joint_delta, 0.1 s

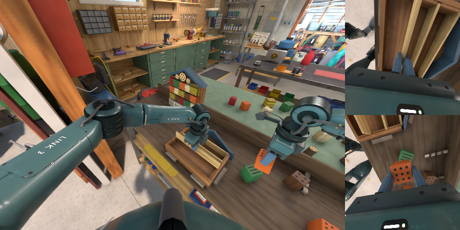R joints 76 80 -79 124 -94 88 -1, 352 -340 191, 1 0 -100, 70 -71 1, 48. L joints 81 -6 -102 66 -95 74 -62, 460 -108 95, 3 -4 -100, 70 -72 5, 7. Torso joints 467. Base. Head 0 40. Camera 115 0 584, 77 0 -64, 0 -100 0

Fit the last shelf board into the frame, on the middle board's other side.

R501500501500501501500490 L497503500503498494500493 B500500500
